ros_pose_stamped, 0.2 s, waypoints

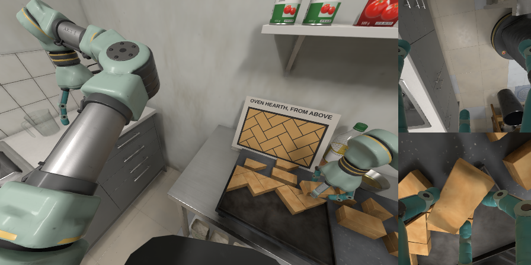R 439 -384 141, 7 -1 -100, -100 -3 -7, 54, tips 0 -44 147, 28 16 146, -25 16 146. L 485 433 380, 0 0 -100, 0 -100 0, 142, tips 0 82 147, 71 -41 147, -71 -41 147. Base. Camera 112 10 628, 77 11 -63, 14 -99 0
right_pose: {position: {x: 0.4394, y: -0.3839, z: 0.1407}, orientation: {x: -0.717, y: 0.696, z: -0.028, w: 0.023}}
right_gripper: {position: 0.0544}
right_thumb: {thumb_x: 0.0000, thumb_y: -0.0435, thumb_z: 0.1468}
right_index: {index_x: 0.0281, index_y: 0.0163, index_z: 0.1458}
right_middle: {middle_x: -0.0250, middle_y: 0.0158, middle_z: 0.1459}
left_pose: {position: {x: 0.4854, y: 0.4329, z: 0.3796}, orientation: {x: -1.000, y: 0.000, z: 0.001, w: 0.000}}
left_gripper: {position: 0.1421}
left_thumb: {thumb_x: 0.0000, thumb_y: 0.0820, thumb_z: 0.1466}
left_index: {index_x: 0.0711, index_y: -0.0410, index_z: 0.1465}
left_middle: {middle_x: -0.0711, middle_y: -0.0411, middle_z: 0.1465}
base: {forward: 0.0000, left: 0.0000, turn_left: 0.000}

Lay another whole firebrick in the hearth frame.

right_pose: {position: {x: 0.4193, y: -0.2790, z: 0.1402}, orientation: {x: -0.800, y: 0.599, z: -0.021, w: 0.028}}
right_gripper: {position: 0.0392}
right_thumb: {thumb_x: 0.0000, thumb_y: -0.0291, thumb_z: 0.1443}
right_index: {index_x: 0.0275, index_y: 0.0088, index_z: 0.1446}
right_middle: {middle_x: -0.0220, middle_y: 0.0055, middle_z: 0.1436}
left_pose: {position: {x: 0.4852, y: 0.4338, z: 0.3793}, orientation: {x: -1.000, y: 0.000, z: 0.000, w: 0.000}}
base: {forward: 0.0003, left: 0.0007, turn_left: 0.001}
